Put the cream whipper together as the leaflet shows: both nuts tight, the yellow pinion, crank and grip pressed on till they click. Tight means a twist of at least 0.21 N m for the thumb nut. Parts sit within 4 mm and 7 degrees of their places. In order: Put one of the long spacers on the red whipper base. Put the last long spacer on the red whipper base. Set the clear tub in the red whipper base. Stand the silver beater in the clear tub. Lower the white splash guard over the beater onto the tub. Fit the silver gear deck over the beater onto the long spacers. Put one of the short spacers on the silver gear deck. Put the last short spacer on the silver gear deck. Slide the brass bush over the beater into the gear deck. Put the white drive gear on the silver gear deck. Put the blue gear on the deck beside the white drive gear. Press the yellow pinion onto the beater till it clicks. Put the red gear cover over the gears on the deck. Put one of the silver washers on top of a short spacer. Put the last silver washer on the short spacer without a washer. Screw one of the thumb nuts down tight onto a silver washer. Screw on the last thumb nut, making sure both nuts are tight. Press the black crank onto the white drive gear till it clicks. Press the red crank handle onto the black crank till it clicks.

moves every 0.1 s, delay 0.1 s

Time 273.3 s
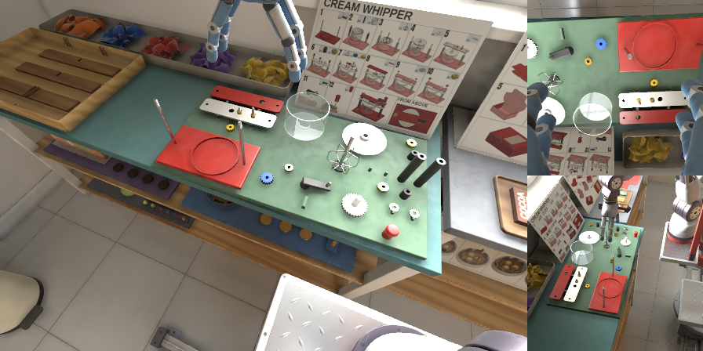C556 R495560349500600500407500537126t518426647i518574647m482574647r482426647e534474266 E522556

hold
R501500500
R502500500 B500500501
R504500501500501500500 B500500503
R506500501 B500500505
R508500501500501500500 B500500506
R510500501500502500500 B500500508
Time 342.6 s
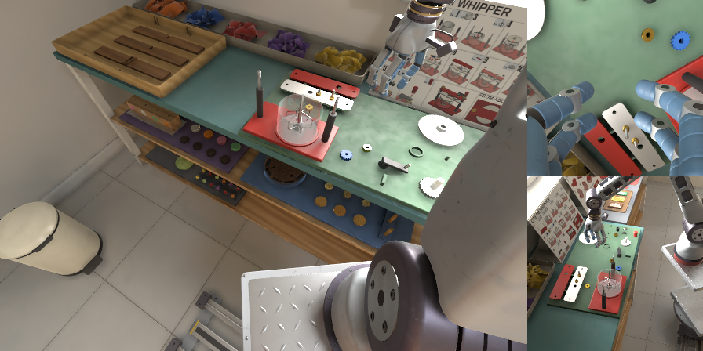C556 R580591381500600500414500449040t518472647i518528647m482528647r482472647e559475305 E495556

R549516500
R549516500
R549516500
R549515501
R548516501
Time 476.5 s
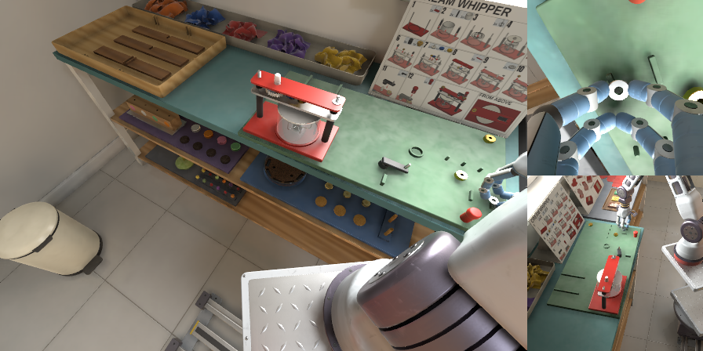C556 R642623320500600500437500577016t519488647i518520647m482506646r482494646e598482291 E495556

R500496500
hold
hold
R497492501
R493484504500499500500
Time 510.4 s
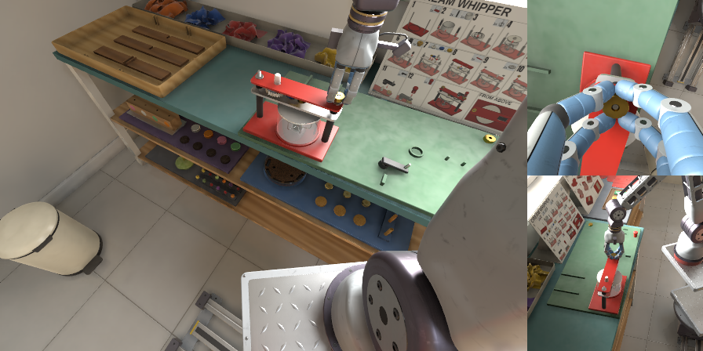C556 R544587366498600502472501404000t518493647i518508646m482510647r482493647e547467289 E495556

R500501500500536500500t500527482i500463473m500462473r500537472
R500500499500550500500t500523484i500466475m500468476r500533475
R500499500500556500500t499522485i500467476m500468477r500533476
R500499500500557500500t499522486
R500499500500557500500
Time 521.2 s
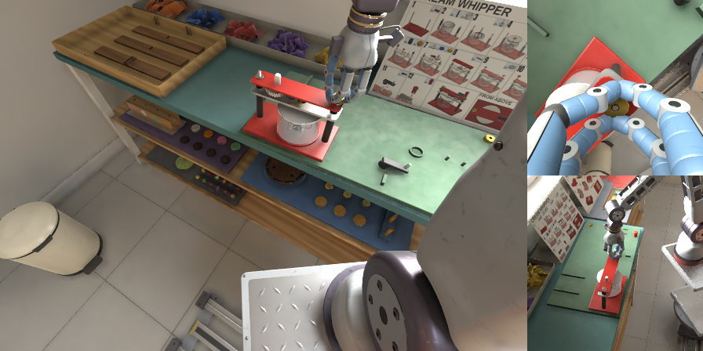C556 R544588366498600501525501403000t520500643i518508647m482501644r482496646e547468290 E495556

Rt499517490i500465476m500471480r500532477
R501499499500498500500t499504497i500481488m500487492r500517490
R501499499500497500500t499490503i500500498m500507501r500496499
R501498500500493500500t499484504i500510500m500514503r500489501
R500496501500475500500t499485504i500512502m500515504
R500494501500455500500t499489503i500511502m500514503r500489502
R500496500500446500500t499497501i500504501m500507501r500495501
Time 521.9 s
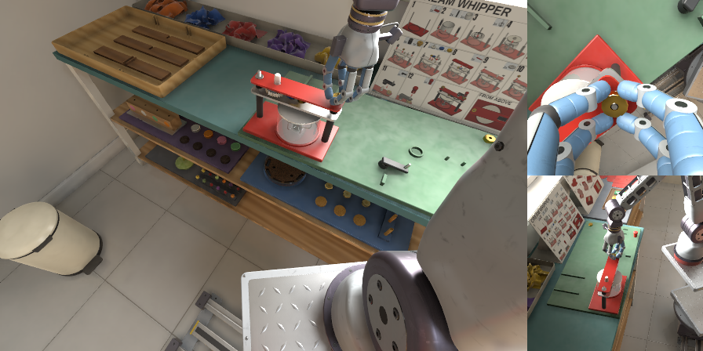C556 R544587366498600500542501409011t519486646i518513646m482512646r482488646e547468290 E495556

R500498500500445500500t500501500m500502500r500499500
R500499500500445500500i500499500m500499500
R500500500500445500500
R500500500500445500500
R500500500500445500500m500499500
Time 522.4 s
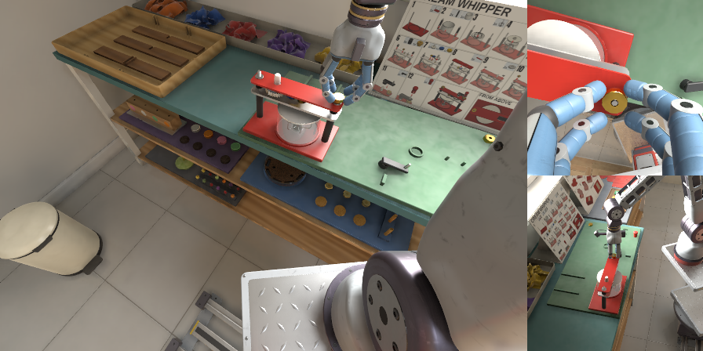C556 R544586366499600498599501489016t519484647i518516647m482517647r482484647e547468290 E495556

R500500500500446500500
R500500500500446500500
R499500500500445500500
R499500500500445500500
R500500500500445500500
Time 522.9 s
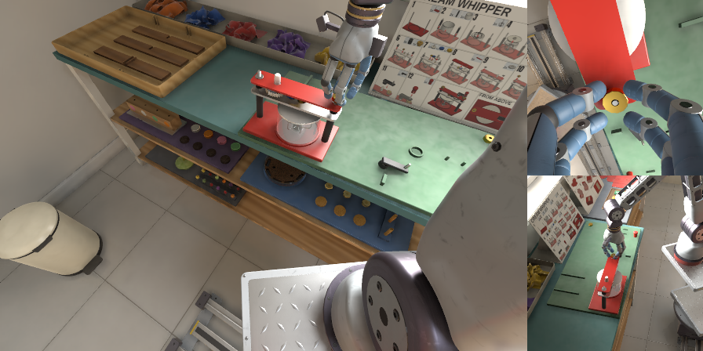C556 R544586366501600498561501579016t519484647i518516647m482516647r482484647e546468290 E495556

R501500500500445500500
R500500500500445500500
R500500500500445500500
R500500500500445500500
R500500500499446500500
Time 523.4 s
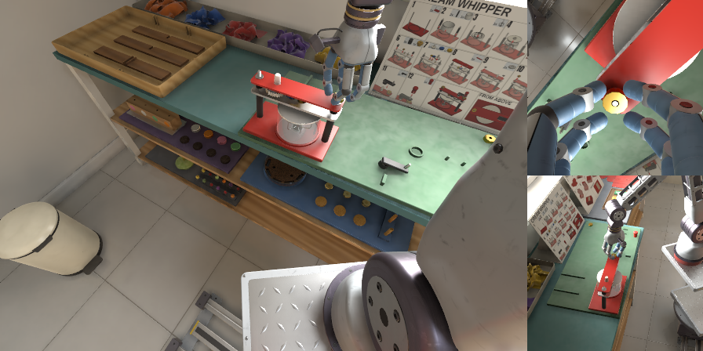C556 R544586366502600500463501593016t519484647i518516647m482516647r482484647e546467289 E495556

R500500500499446500500
R500500500500445500500
R500500499500445500500
R500500499500445500500
R500500500500445500500
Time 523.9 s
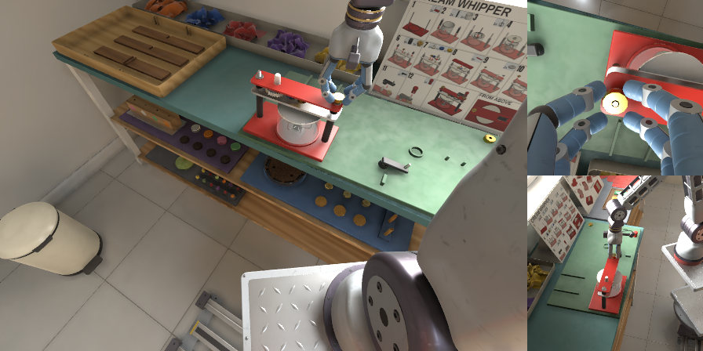C556 R544586366502600501401501516016t519484647i518516647m482516647r482484647e546467288 E495556

R500499500500445500500
R500500500500445500500
R500500500500445500500
R500501501500445500500
R500500501500449500500
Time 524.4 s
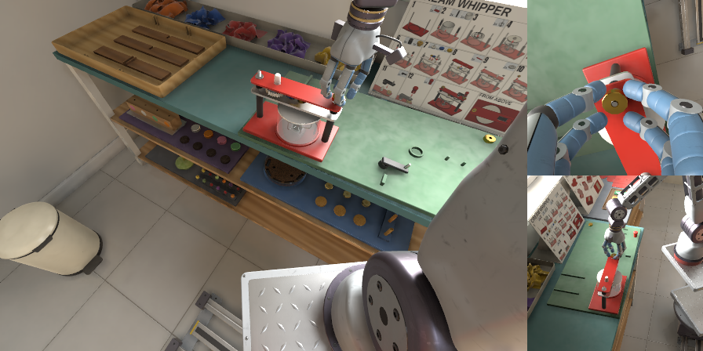C556 R544586366499600502436501423016t519484647i518516647m482516647r482484647e546467288 E495556

R500500500500468500500
hold
R500500500500498500500
hold
hold
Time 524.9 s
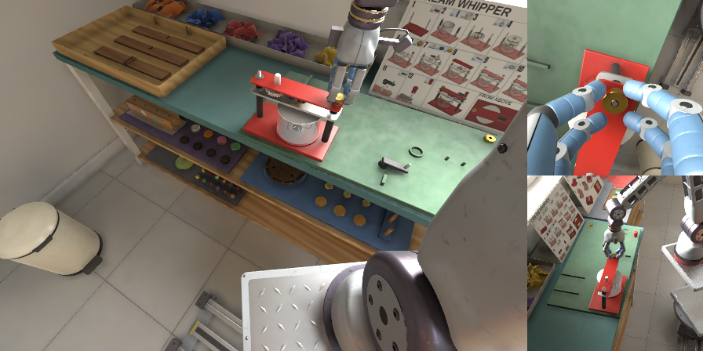C556 R544586366498600501480501402016t519484647i518516647m482516647r482484647e547467289 E495556

R501501500500501500500t500503500i500498500m500497500r500502500
R501502500t500506500i500494500m500494500r500505500
R500503500500501500500r500505500
R500503500500502500500t500506500i500494500m500494500r500505500
R500504500500502500500t500506500i500494500m500494500r500505500
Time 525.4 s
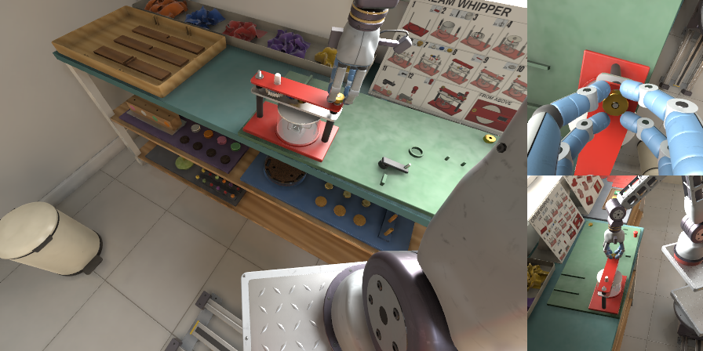C556 R544586366498600501479501402007t519489647i518512647m482512647r482487647e547467289 E495556

R500503500500502500500t500506500i500494500m500499500r500505500
R500502500500503500500t500502499i500498499m500497499r500501500
R500502500500505500500t500511494i500484491m500483491r500515492
R500502500500511500500t500520487i500470481m500468481r500529482
R500501500500520500500t500527482i500462472m500461472r500538473
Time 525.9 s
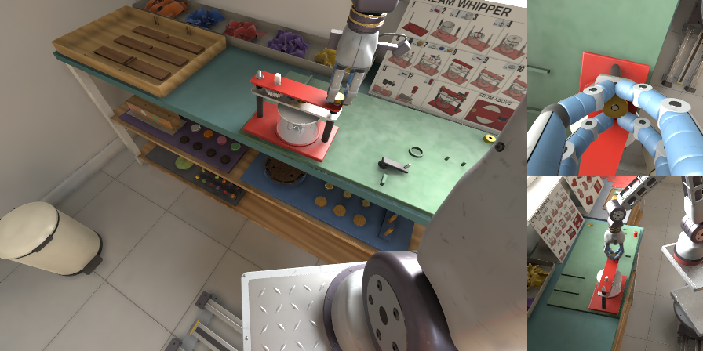C556 R544587366498600501474501404000t519495646i518507646m482508647r482492646e547468290 E495556

R500500500500536500500t499523485i500466477m500468478r500532478
R501499500500551500500t499517490i500473483m500477485r500525484
R501499500500557500500
R500499500500558500500t499519488i500469479m500473482r500528481
R500499500500558500500t499521486i500466476m500470479r500531478
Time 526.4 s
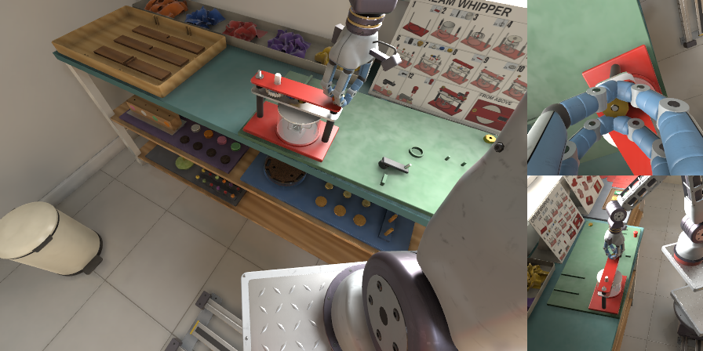C556 R544588366500600502416501446000t519498644i518505645m482501643r482496644e546468290 E495556

R500499500500558500500t499522485i500465474m500469477r500533476
R501499500500559500500
R501499500500559500500
R500500500500558500500
R501500500500558500500
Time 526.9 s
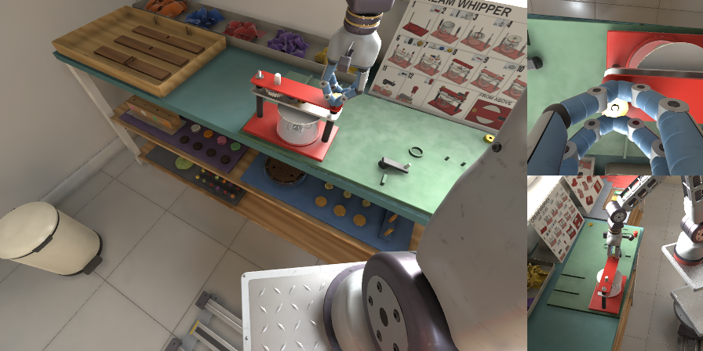C556 R544588366502600501414501550000t520499644i518505645m482501643r482495644e546468290 E495556

R501500500500558500500
R501500500500558500500
R500500500500559500500
R501500500500559500500
R501500500500558500500
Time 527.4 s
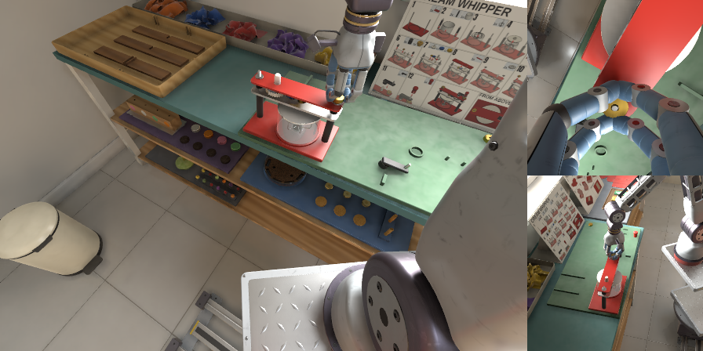C556 R544588366502600499505501600000t520500643i518505646m482501643r482495645e546468291 E495556

R501500500500558500500i500464473
R500500500500559500500
R500500500500559500500
R500500500500558500500
R499500499500558500500t498520487
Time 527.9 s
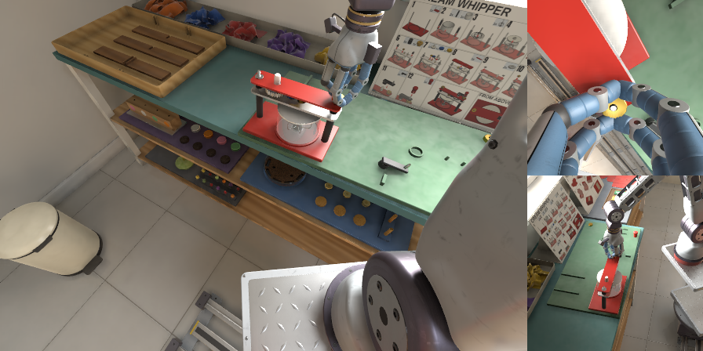C556 R545588366500600498591501541000t520500643i518506646m482503644r482495645e546468292 E495556

R499500500500559500500i500462472
R500500500500559500500
R500500500500559500500
R499500502500554500500i500461471
R499500502500534500500
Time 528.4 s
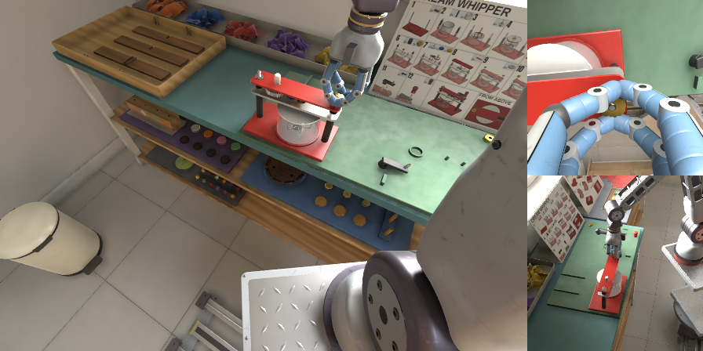C556 R545588365498600499578501438000t520500643i518508647m482502644r482495645e547468291 E495556

hold
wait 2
Rt499518489i500465475m500471481r500529480
R501499501500499500500t499505496i500480487m500487492r500514491
R501499501500498500500t499490502i500501497m500506501r500495500
R501499501500494500500t499485504i500508500m500514503r500487503
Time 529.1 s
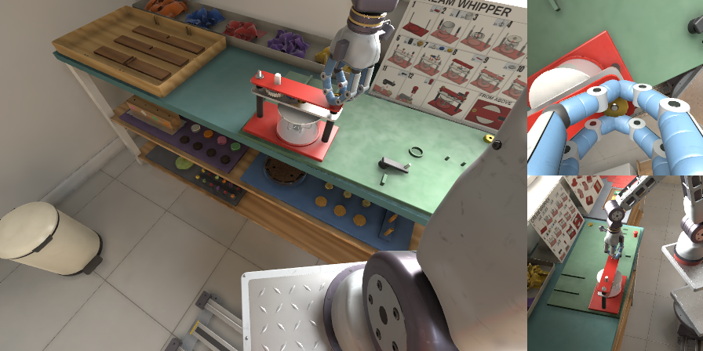C556 R544588366498600499557501418000t520499643i518507647m482502644r482497644e547468291 E495556

R500496501501476500500t499487504i500508500m500515503r500486503
R500494501501458500500t499492502i500508501m500513503r500488503
R500496500500450500500t499498500i500504500m500505501r500495501
R500498500500449500500i500501500m500501500r500499500
R500499500500449500500m500499500r500501500
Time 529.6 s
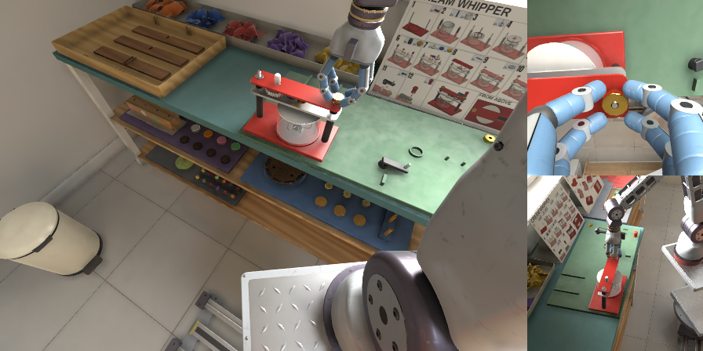C556 R545586366498600499591501458016t519484647i518516646m482518647r482483647e547468290 E495556

R500500500500448500500
R500501500500448500500m500499500r500501500
R500500500500448500500m500499500
R500500500500449500500
R500500500500449500500
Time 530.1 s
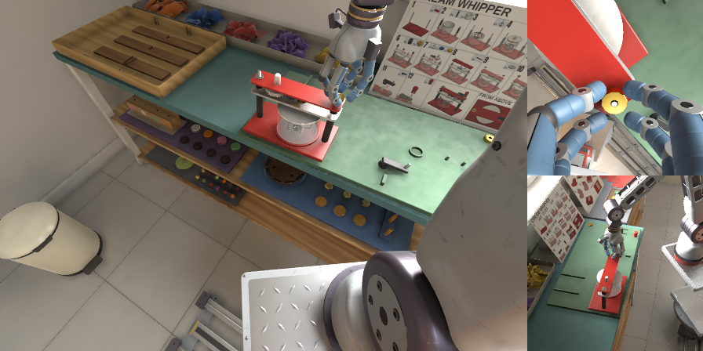C556 R545586366500600498586501552016t519484646i518516646m482517647r482484647e546468291 E495556

R500500500500449500500
R500500500500448500500
R500500500500448500500
R500500500500449500500
R499500500500449500500
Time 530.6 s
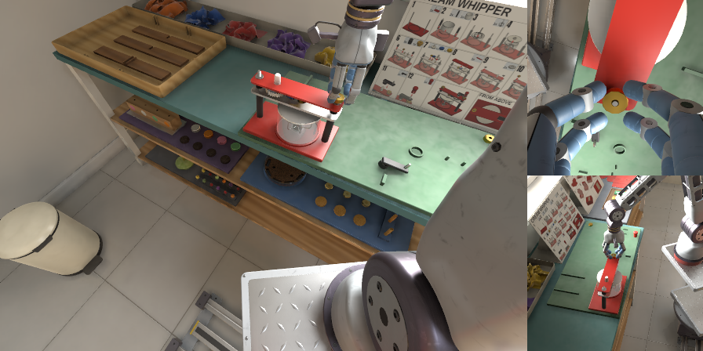C556 R544586366502600499506501600016t519484646i518516646m482516647r482484647e546468290 E495556

R500500500500452500500
R500500499500470500500
hold
hold
R500500500500500500500
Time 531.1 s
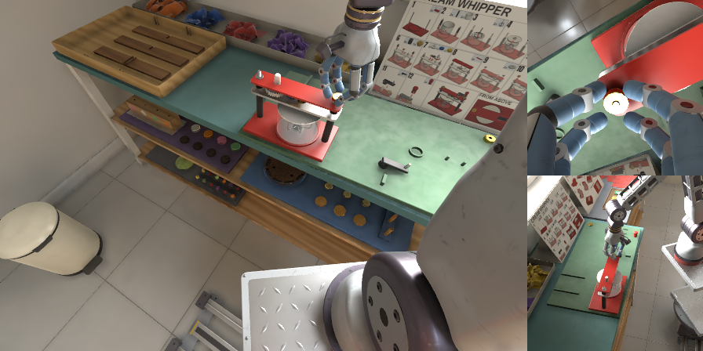C556 R544586366502600500444501583016t519484646i518516646m482516647r482484647e546468289 E495556

hold
Rt500501500i500499500m500498500r500502500
R500501501t500504500i500496500m500495500r500506500
R499502501500501500500t500504500m500495500
R499503500t500504500i500496500m500495500r500506500
R500503500500501500500t500504500i500496500m500495500r500506500
R500503500500502500500t500504500i500496500m500495500r500506500
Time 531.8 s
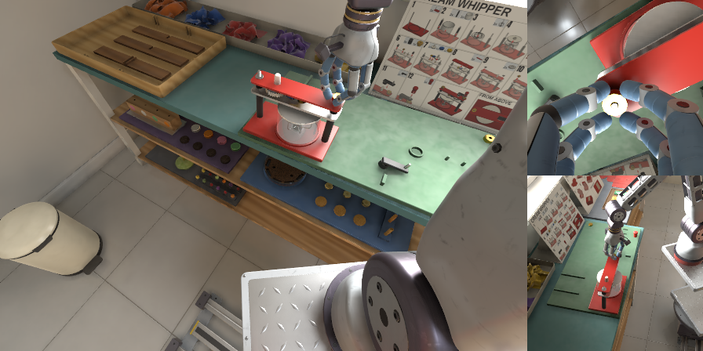C556 R544587366502600500445501583008t519488646i518512646m482511647r482489647e546468290 E495556

R500503500500503500500t500504500i500496500m500495499r500505499
R500502500500503500500t500505500i500495500m500495500
R500501500500505500500i500495500r500503499
R500500500500511500500t500505498i500492497m500491496r500510496
R500500500500519500500t500517491i500476487m500475486r500526486
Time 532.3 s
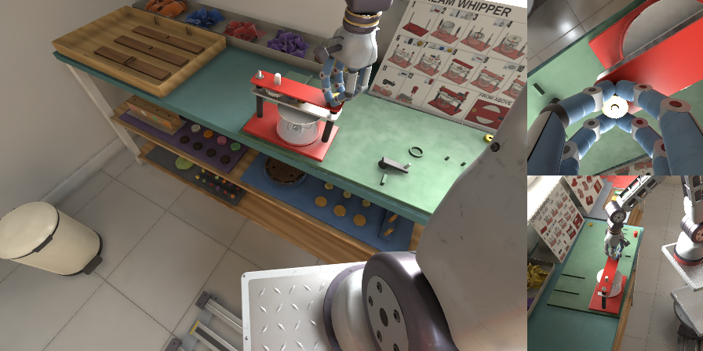C556 R544588366502600500450501586000t519493647i518508647m482507648r482493647e546468291 E495556

R500501500500533500500t500527483i500465475m500462473r500538474
R500500500500544500500t500528481i500463472m500459469r500539470
R500500500500549500500i500464473m500459470r500537472
R500500500500550500500i500465474
R500500500500550500500
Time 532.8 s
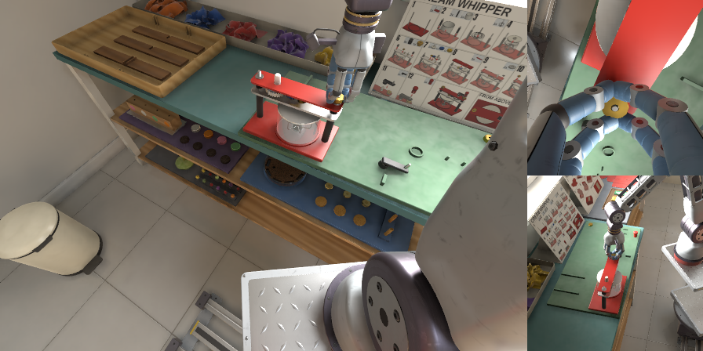C556 R544588366502600499512501599000t519495646i518504645m482507647r482498646e546468291 E495556

R500500500500550500500t499527482
R500499499500550500500i500467475
R500499500500550500500t498526483
R499499500500550500500r500532474
R499499500500547500500
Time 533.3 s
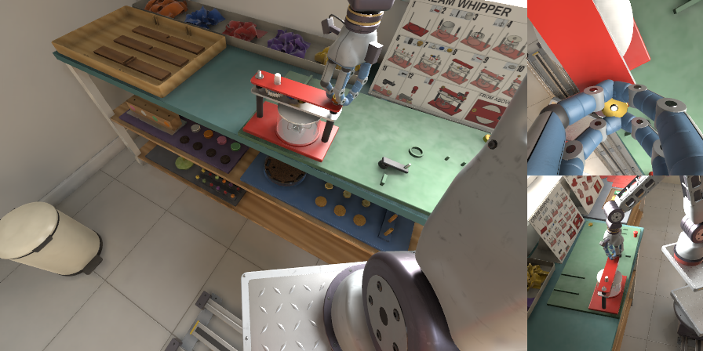C556 R544588366500600498587501550000t520495646i518501644m482508648r482502644e546468292 E495556

R499499500500530500500i500468476r500531475
Rm500457468
hold
hold
R500499501500505500500r500530476
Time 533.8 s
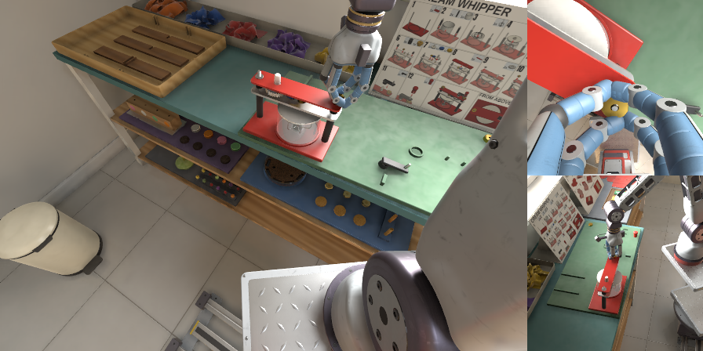C556 R544588366499600498600501508000t519493647i518501644m482510649r482503643e546468292 E495556

R500499501500511500500
R500499501500519500500
R500499501500527499500
R500499501500531499500
R500499501500530500500
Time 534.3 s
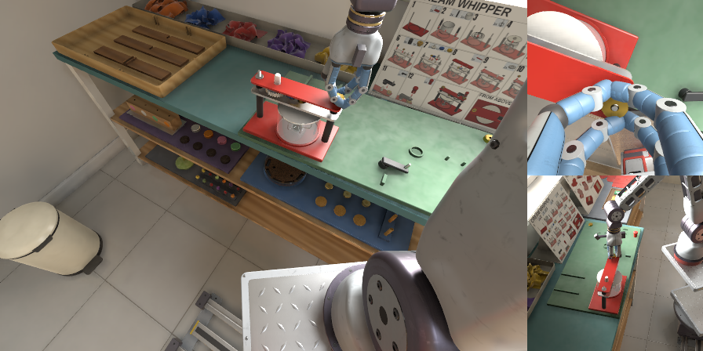C556 R544588366498600499599501483000t519493647i518501644m482511649r482504643e547468291 E495556

R500499501500519500500
R500499501499508500500
Rt499530481
hold
Ri500469477m500455469r500527479
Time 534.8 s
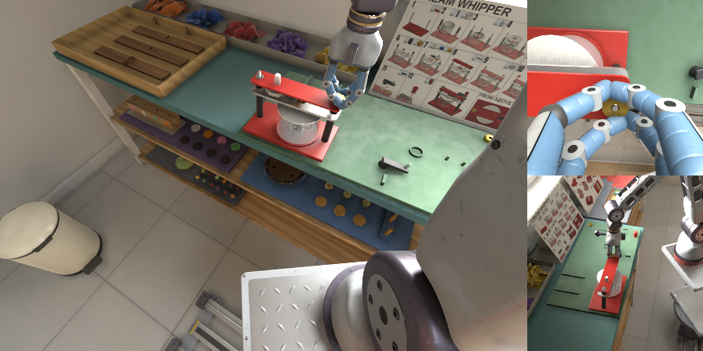C556 R544588366498600499591502459000t519492647i518500644m482512649r482505642e547468291 E495556

Rt499521488i500479486m500464478r500516487
Rt499503496i500501498m500487492r500494500
Rt499490499i500517502m500505497r500477504
R499500500t499489500i500519503m500507498r500474505
R499496500i500520504r500470507
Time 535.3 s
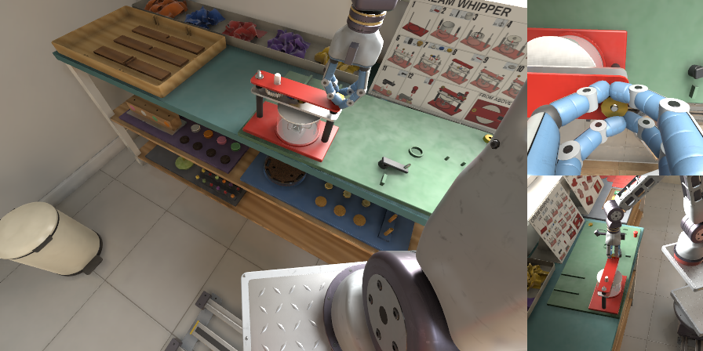C556 R545588366498600498590501457002t519487646i518504643m482515647r482503640e547468291 E495556

R499492501i500514502r500469507
R500490501i500504500r500484503
R500488500m500501500r500500501
R500492500i500498500r500507500
Rr500507499
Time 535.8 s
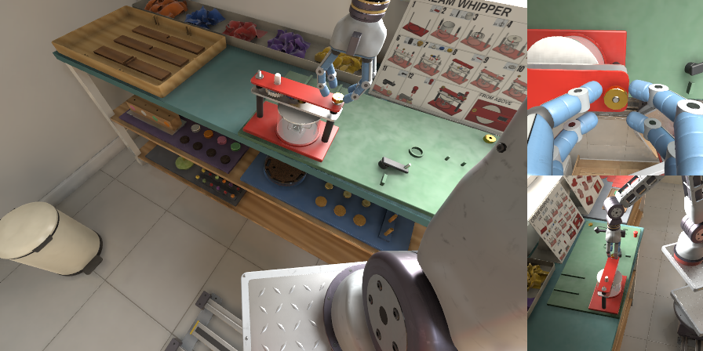C556 R544583366498600499590501457025t518480647i518521646m482520646r482474648e547467289 E495556

hold
hold
R503495500500498500500
R509490500500495500500
R520491500500488500500
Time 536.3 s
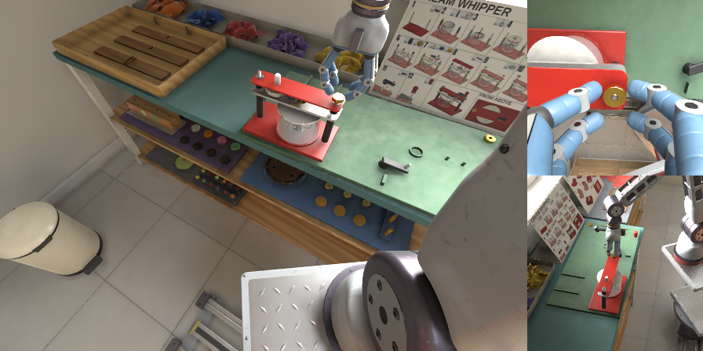C556 R545581366498600499591501459024t518480647i518520646m482520646r482480646e547467288 E495556

R531497500500482500500
R536503501501478499500
R537507501501477499500
R537509501500477500500
R538509500500477500500
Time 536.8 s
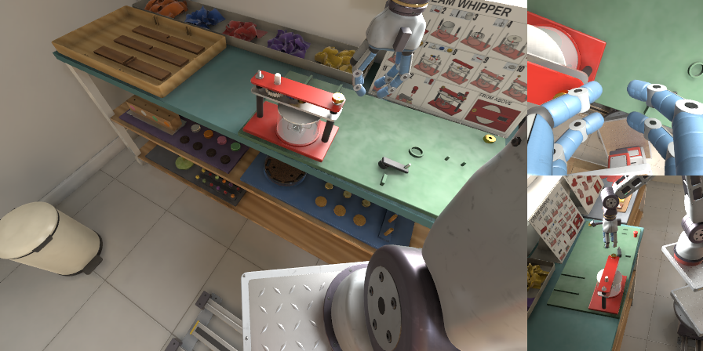C556 R563582366499600499600501494024t518480647i518520646m482520646r482480646e551467288 E495556

R537510500500477499500
R537510500500477499500
R537510500500477499500
R537510500500477500500
R537510501501477500500
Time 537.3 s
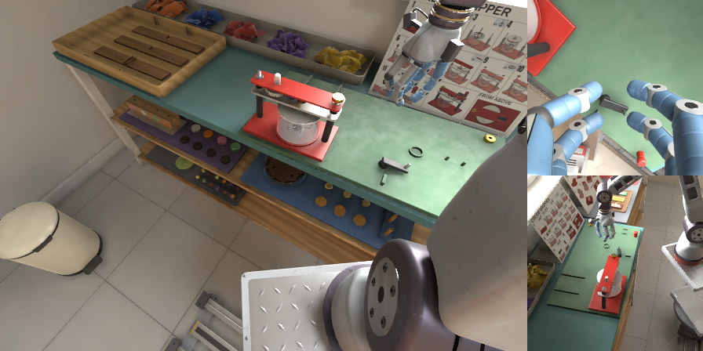C556 R583587367499600498593501537024t518480647i518520646m482520646r482480646e559470293 E495556

R537511501501477499500
R536511501500477499500
R536510501500477500500
R537510501500477500500
R537510501500477499500
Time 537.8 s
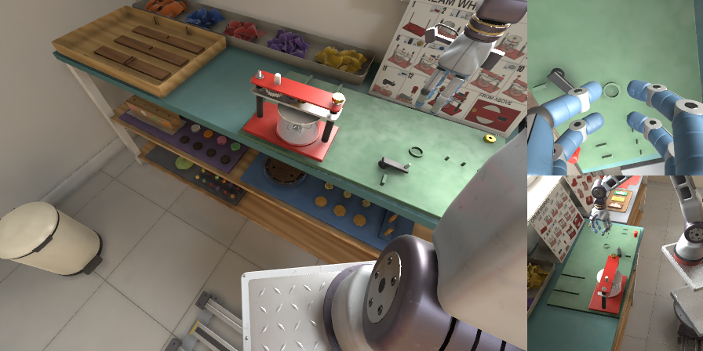C556 R603593367499600499569501573024t518480647i518520646m482520646r482480646e568474299 E495556

R537511500500477499500
R537510500501477500500
R537510501501477500500
R537510501500477500500
R537510501500477500500
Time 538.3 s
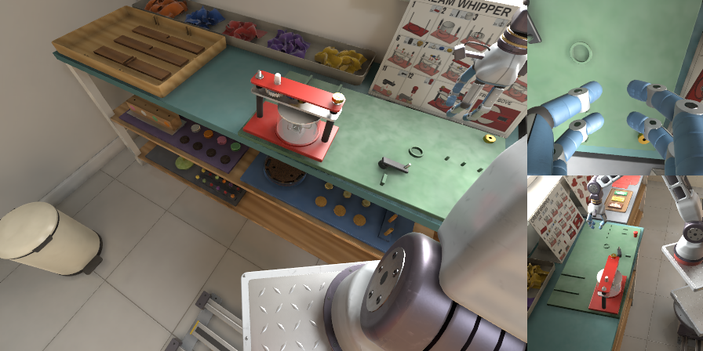C556 R623598368500600500532500595024t518480647i518520646m482520646r482480646e579479304 E495556

R538510500500477500500
R538510500500477499500
R537511501501477499500
R536510501501477500500
R537510500500477500500
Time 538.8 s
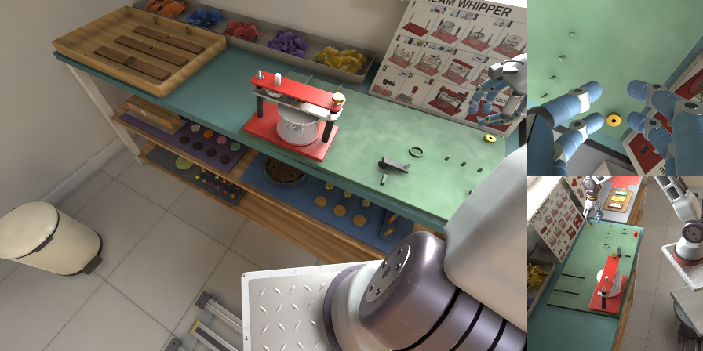C556 R644604368500600500488500599024t518480647i518520646m482520646r482480646e592487308 E495556

R537513500500477500500
R535517500500478500500
R526521500500484499500
R516523501500490499500
R508520501500495500500
